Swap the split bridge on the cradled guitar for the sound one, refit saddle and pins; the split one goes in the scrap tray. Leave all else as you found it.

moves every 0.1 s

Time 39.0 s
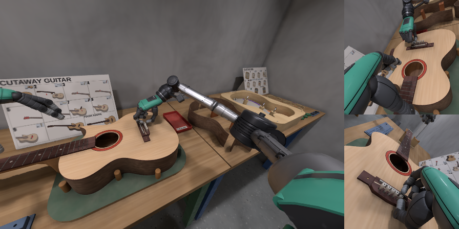C533 R473579354478597488414475456004t518533606i518561608m507544572r490540562l478539558e565552320 L418550303527596508451520415096t515512623i521394624m504394625r487393622l472396602e383558213

R496502506l501500502
R496504505r500500502
R497506503r500501501
R499508501r500501501
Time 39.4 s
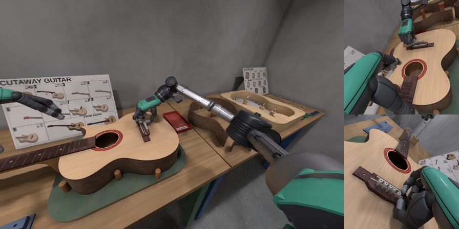C533 R471581356478597488414475456004t518533606i518561608m507543574r490540565l479539559e562553320 L418550303527596508451520415096t515512623i521394624m504394625r487393622l472396602e383558213

R500507501
R501505500
R501505500t500500501
hold
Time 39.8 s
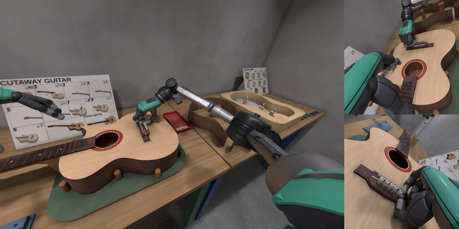C533 R471582356478597489414475456003t518534606i518561607m507543574r490540566l479539559e562553320 L418550303527596508451520415096t515512623i521394624m504394625r487393622l472396602e383558214

R500505500
hold
Ri500499501
Rt500504501i500496501
hold
Ri500496500
Ri500500499
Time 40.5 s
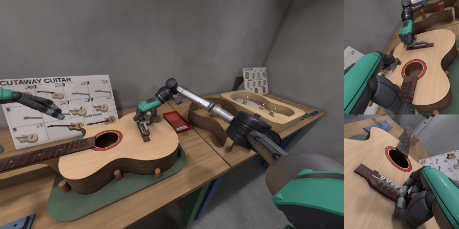C533 R471582356478597489414475456000t517537606i518559608m507543574r490540566l479539559e562553320 L418550303527596508451520415096t515512623i521394624m504394625r487393622l472396602e383558213

hold
Rt500501501
Rt500501501
Rt500501501
hold
Rt500501501
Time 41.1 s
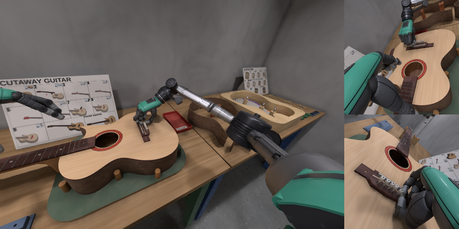C533 R471582356478597489414475456000t517538605i518560608m507543574r490540566l479539559e562553320 L418549303527596508451520415096t515512623i521394624m504394625r487393622l472396602e383558213

R499503499
R499502499
R499500499t501499500i501497499
R498498499t502506497i502492496m500500498r500500498l500501498
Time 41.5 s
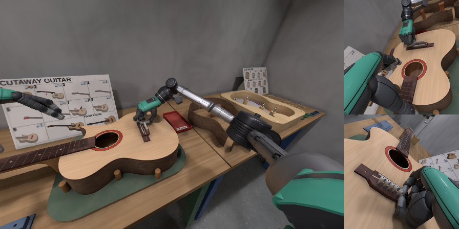C533 R471582356478597489414475456000t517538605i519559607m507543574r490540566l479539559e562553320 L418550303527596508451520415096t515512623i521394624m504394625r487393622l472396602e383558213

R499495499t502512493i503486492m500500497r500500497l500500497
R499492499t502515491i502487492m500500497r500500497l501500497
R500490499t502516490i503486492m500500497r500500497l501501498
R500490499t502517489m500500497r500500497l501501498
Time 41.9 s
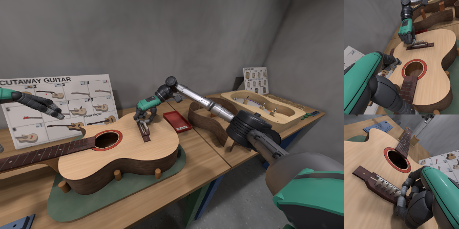C533 R471580356478597488414476456000t518538606i519556608m507543570r490540562l479540555e562553320 L418550302527596507451520415096t515512623i521394624m504394625r487393622l472396602e383558213

R500492499t502518489i502486491m500500497l500500498
Ri503485490m500500497r500500497l500500498
Rm500500497l500500498
hold
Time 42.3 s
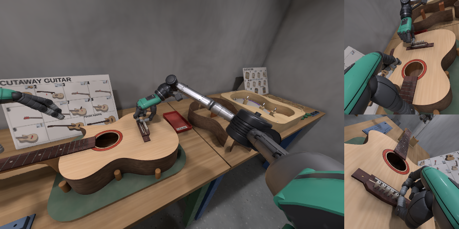C533 R471579356478597489414475456000t517539606i519557608m507543566r490540559l479540553e562552320 L418550303527596508451520415096t515512623i521394624m504394625r487393622l472396602e383558213

Rt502514491i502487492m500500497r500501498l500501498
Rt501508496i501493496m500500499r500500499l500500499
Rt500501500i500499500m500500501r500500501l500500501
Rt500499500i500501500
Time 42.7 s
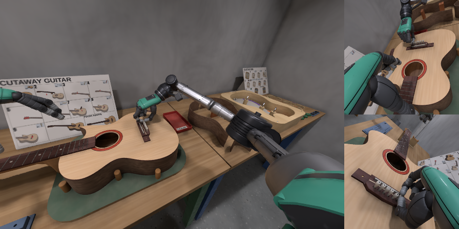C533 R471579356478597489414475456000t517538607i519557609m507543565r490540558l479540553e561552320 L418550303527596508451520415096t515512623i521394624m504394625r487393622l472396602e383558213

Rt500498500i500502500
Rt500497500i500503500
R500500500t500497500i500503500
Rt500495500i499504500m500500503r500500502l500500502
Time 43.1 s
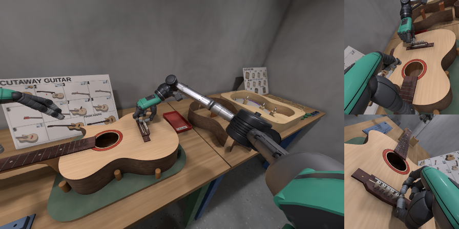C533 R471579356478597488414475456002t517535607i519560609m507543566r490540559l479540553e562552320 L418550303527596508451520415096t515512623i521394624m504394625r487393622l472396602e383558213

Ri499503499m500500506r500500504l500500503
Rm500500506l500500503
Rm500500505r500501503l500500503
R500497500r500500502
